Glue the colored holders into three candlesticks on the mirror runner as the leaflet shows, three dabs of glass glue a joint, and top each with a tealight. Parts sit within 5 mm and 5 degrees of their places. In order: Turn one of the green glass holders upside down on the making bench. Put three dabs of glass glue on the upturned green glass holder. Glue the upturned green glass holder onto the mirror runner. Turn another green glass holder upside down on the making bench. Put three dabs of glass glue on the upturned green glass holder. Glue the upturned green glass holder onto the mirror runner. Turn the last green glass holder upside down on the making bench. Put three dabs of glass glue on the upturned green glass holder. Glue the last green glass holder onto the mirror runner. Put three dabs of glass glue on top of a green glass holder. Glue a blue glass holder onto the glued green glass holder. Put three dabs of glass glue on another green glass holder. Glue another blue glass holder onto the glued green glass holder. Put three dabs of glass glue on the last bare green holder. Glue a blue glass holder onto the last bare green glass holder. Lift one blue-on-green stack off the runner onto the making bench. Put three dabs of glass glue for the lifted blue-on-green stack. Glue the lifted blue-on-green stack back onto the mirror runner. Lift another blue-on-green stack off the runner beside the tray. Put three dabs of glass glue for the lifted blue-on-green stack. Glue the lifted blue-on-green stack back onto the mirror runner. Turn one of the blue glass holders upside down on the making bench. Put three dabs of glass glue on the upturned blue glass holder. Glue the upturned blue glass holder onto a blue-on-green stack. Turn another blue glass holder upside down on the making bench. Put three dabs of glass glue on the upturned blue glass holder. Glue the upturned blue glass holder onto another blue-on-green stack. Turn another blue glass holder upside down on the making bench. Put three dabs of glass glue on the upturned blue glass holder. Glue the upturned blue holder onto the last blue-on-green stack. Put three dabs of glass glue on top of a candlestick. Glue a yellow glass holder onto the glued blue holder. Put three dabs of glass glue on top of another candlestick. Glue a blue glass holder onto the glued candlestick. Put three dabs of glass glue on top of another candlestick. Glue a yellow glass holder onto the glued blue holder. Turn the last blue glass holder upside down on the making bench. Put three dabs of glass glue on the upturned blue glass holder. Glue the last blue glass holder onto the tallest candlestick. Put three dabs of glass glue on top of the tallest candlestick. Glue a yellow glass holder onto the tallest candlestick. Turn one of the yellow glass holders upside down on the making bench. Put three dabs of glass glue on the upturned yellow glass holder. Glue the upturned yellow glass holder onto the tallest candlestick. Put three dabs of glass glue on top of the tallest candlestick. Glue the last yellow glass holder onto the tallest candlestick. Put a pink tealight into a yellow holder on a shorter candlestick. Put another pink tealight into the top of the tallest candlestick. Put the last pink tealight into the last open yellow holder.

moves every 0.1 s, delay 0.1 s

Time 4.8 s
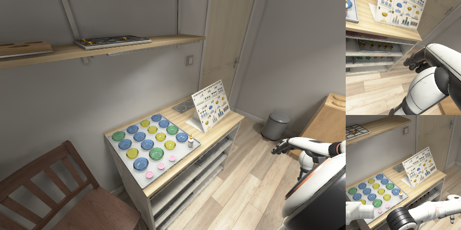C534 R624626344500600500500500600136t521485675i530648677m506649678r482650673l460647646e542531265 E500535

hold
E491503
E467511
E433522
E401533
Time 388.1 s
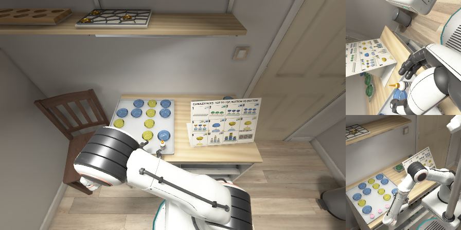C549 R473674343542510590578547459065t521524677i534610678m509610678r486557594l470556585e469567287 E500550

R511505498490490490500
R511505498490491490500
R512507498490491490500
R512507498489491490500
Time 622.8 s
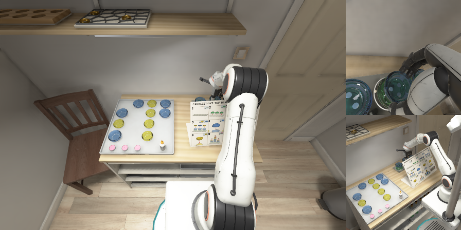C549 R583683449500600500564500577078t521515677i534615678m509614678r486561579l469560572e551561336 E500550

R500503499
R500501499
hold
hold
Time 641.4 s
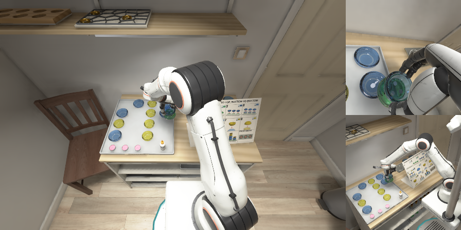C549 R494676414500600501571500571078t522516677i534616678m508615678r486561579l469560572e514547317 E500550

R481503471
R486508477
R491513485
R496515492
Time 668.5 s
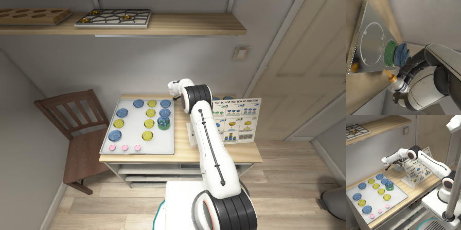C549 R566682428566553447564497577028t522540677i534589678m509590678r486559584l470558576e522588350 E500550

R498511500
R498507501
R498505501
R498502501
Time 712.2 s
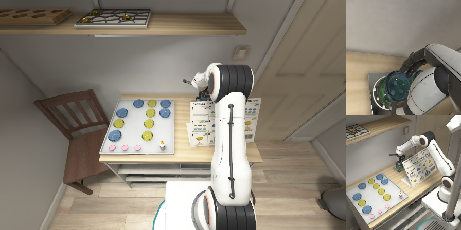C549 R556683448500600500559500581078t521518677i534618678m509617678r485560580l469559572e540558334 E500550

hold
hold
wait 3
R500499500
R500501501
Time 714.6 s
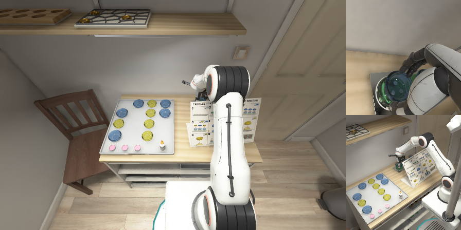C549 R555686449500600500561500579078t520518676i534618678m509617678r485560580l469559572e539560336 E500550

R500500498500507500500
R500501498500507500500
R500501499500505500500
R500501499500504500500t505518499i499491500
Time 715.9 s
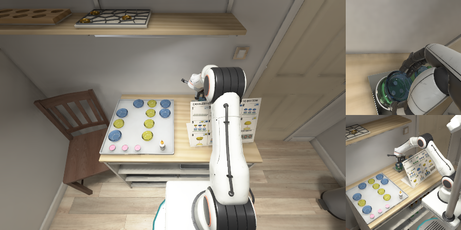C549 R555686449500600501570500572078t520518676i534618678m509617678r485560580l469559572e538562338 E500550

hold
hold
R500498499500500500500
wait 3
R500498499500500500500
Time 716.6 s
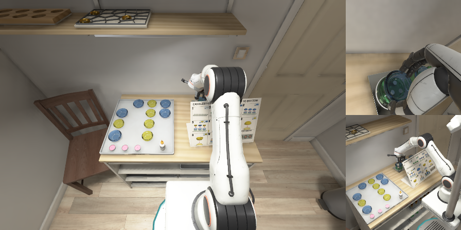C549 R555686449500600500570500572078t524518677i534618678m509616678r485560580l469559572e538561337 E500550

hold
Rt501518498m500492499
hold
R500499499t500513499i499493500m500495499
Rt500504500i500498500m500498500
Rt500499500i500501500m500501500
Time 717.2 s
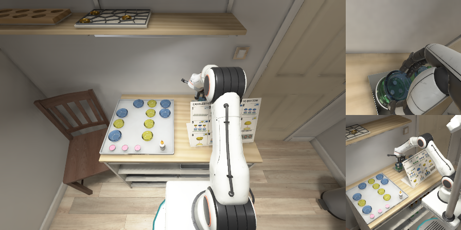C549 R555686449500600500570500572081t524516677i534620678m509618678r485560580l469559572e538561337 E500550

Rt500499500i500501500m500501500
Rt500498500i500502500m500502500
Rt500498500i500502500m500502500
Rt500492500i500506500m500506500r500499502l500499502
Rt499493500m500506500r500499505l500498505
R501499499t498495500i500502500r500499505
Rr500498509l501498507
Rt498499500l501500505
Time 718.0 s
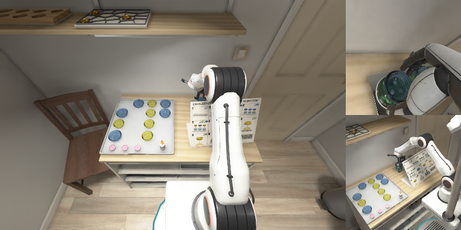C549 R555686449500600500570500572095t523509677i534626678m509624678r486559584l469557576e538561337 E500550

Rr500501505l500501504
Rr500500503l500500502
Rl500500502
Rr500499502
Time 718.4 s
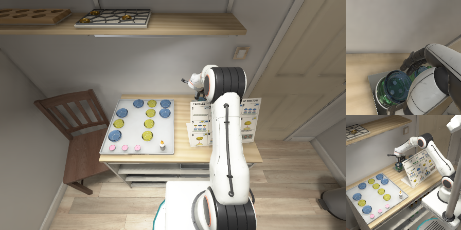C549 R555686449500600500570500572096t522507677i534625678m509625678r486558592l469557582e538561337 E500550

Rl501499501
Rl501499501
hold
R500499500500501500500l501499501
R500498500501502500500
R500494500
R500489499
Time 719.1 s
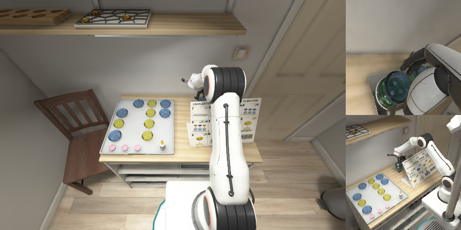C549 R555686449500600501571500571096t522507677i534625678m509625678r486557594l470555585e538561337 E500550

R501485499
R501484499
R501485499
R500488499
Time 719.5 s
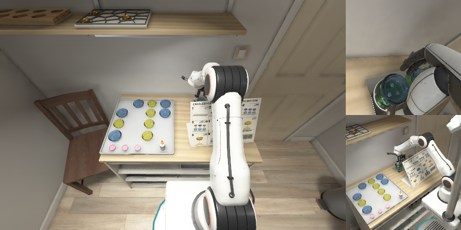C549 R555680449500600501571499571096t522507677i534625678m509625678r486557594l470555585e538559335 E500550

R500491500
R501495500
R501498499
hold
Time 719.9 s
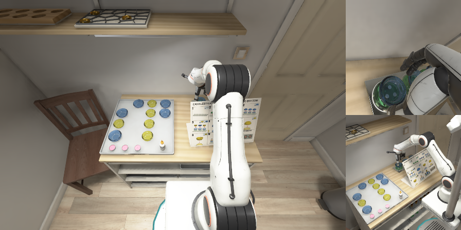C549 R555677449500600501571499571096t522507677i534625678m509625678r486557594l470555585e538557334 E500550

hold
R500497498
R500494496
R499490494500499499500
R496487492500498498500
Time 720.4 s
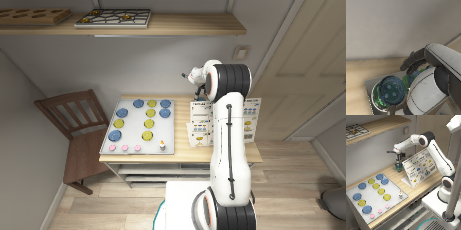C549 R555676448500600501571499571096t522507677i534625678m509625678r486557594l470555585e538557333 E500550

R490486492500495497500
R485487492499492495500
R479489493499488493500
R476492494499487492500
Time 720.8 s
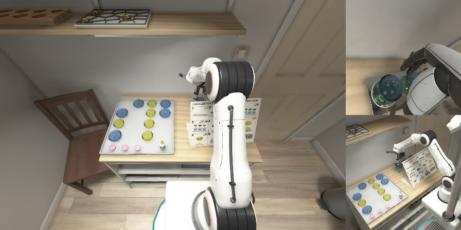C549 R551670446505600501565496576096t522507677i534625678m509625678r486557594l470555585e536552329 E500550

R485496495499491495500
hold
R501499499
hold
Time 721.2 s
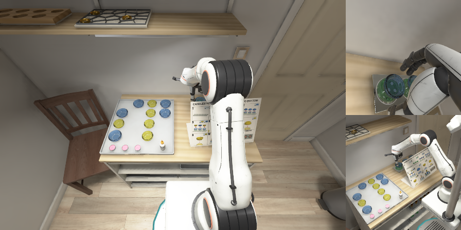C549 R545669444513599501554492584096t522507677i534625678m509625678r486557594l470555585e533550327 E500550

hold
hold
Ri499501500m500499499
Rt500495501i497507501m499482495
Rt500487500i493510501m498451471
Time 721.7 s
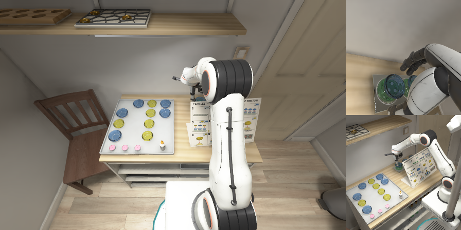C549 R545668444512599501555493583096t522507677i534625678m509624678r486557594l470555585e533550327 E500550

Rt500482499i492518499m499444447
Rt500483498i492511499m502462443
Ri494510497
Rm501496486
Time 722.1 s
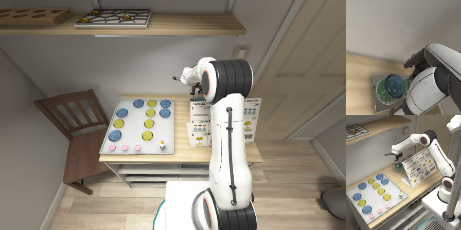C549 R545668444512599501555493583095t521488676i525644678m508565625r486557594l470555585e533550327 E500550

Rm500499492
Rm500500494
R494498498500497498500t500507502i500495502
R483496496500491494500t500513502i500489502
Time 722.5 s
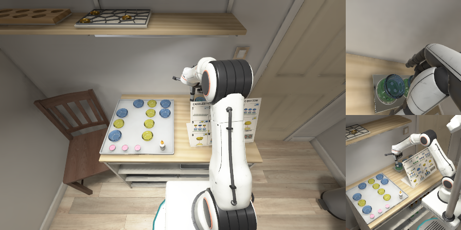C549 R545668444512599501555493583099t521485675i521648676m509561607r486557594l470555585e533550327 E500550

R474496494500486491500t500516501
R472497492499485490500i500490500
R472500491499485490500t500508499i500489499
R473502491499486490500i500490500
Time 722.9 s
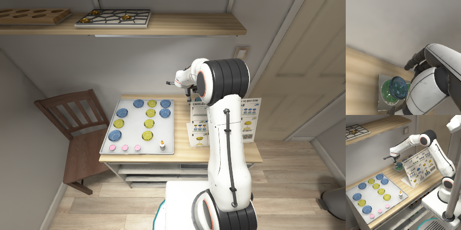C549 R536667442523597503538488592076t521501677i521636678m509562606r486557594l470555585e529549324 E500550

R473504491498486490500t500504500i500495500
R473505491498486490500t500505500i500497500m500500499
R474506490499486490500t500501500i500499500
R474507489499486490500
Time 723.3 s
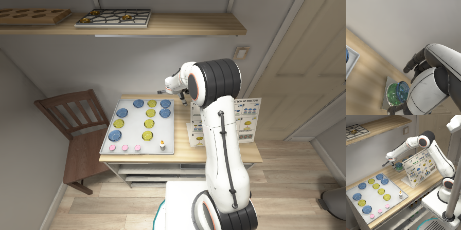C549 R525668439537592508515486598065t521507676i522626678m509562606r486557594l470555585e524548323 E500550

R475507490499486491500t500499500i500501500
R474508490499486491500
R474507490499486491500
R474507490499485491500
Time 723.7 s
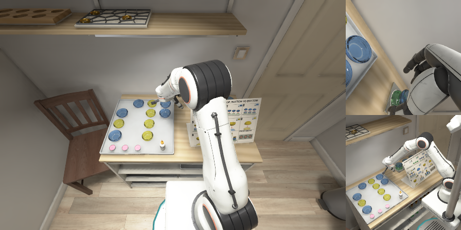C549 R514671436549586516491487599065t521507676i521626678m509562605r486557594l470555585e518549322 E500550

R475506490500485491500
R475506489500485491500
R474505489499485492500
R475504489499485493500
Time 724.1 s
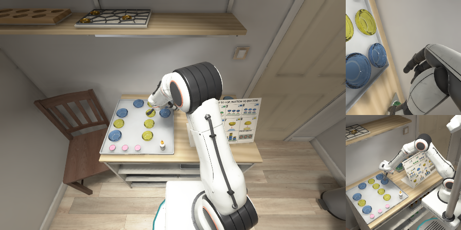C549 R502674432556578528467491594065t522507676i521626678m509562605r486557594l470555585e513550320 E500550

R476503489500485493500
R475503489500484493500
R479505490500486494500
R483508491500489495500
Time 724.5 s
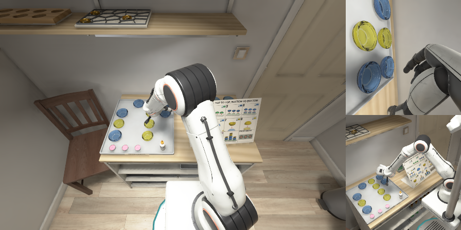C549 R491676428557571540445497584065t522507676i521626678m509562605r486557594l470555585e510550318 E500550

R489512494499493497500
R494516497500496499500
R498518498500497500500
R501517498
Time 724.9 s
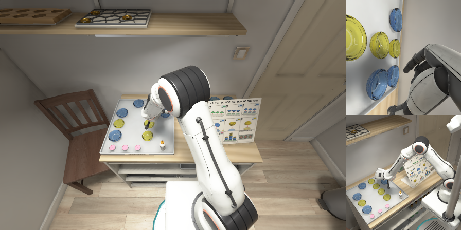C549 R485681427556568547436500576065t522507676i521626678m509562605r486557594l470555585e507552320 E500550

R502512498
R501508499
hold
R501501499
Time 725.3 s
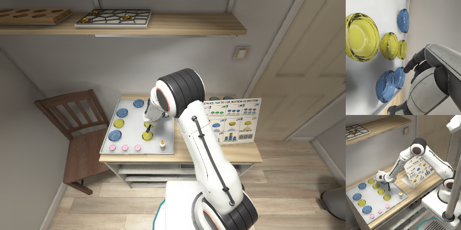C549 R485687426556568548435500576065t522507676i521626678m509562605r486557594l470555585e505555322 E500550

R501499499
hold
hold
R501502499
R500506498
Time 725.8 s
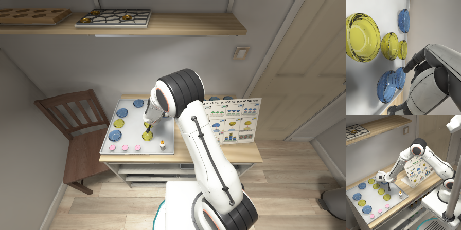C549 R485687426555568548434500576065t522507676i521626678m509562605r486557594l470555585e505555323 E500550

R501510498
R501510499
R501510499
R501507499
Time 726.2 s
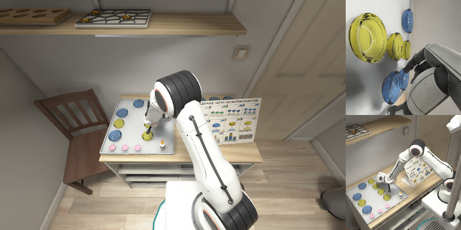C549 R485692426556568548434501576065t522507676i521626678m509562605r486557594l470555585e504558324 E500550

R501506499
R501505499
R501504499
hold
